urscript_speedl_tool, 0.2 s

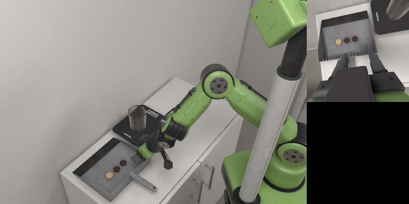R -52 1006 802, -43 84 33, 62 0 79, 58. Camera 1128, 0 68 74, 100 0 0

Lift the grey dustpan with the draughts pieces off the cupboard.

speedl(in_tool([-0.141, -0.168, -0.031, 0.00, -0.26, 0.03]), a=5)
rq_move(98)
